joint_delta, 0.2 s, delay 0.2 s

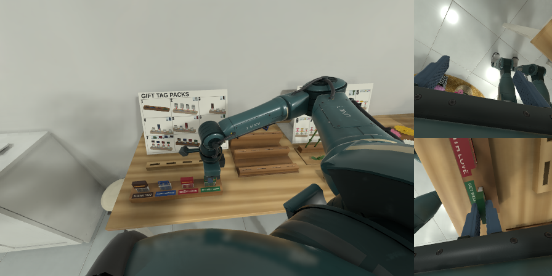R joints 91 51 -109 126 -101 75 9, 346 -182 86, 0 0 -100, 92 -38 0, 11. L joints 85 85 -76 120 94 -98 36, 351 378 213, 0 0 -100, 0 -100 0, 110. Torso joints 383. Base. Head -28 42. Camera 103 -39 537, 66 -35 -67, -47 -88 0

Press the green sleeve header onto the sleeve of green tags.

R499500499500499499501513
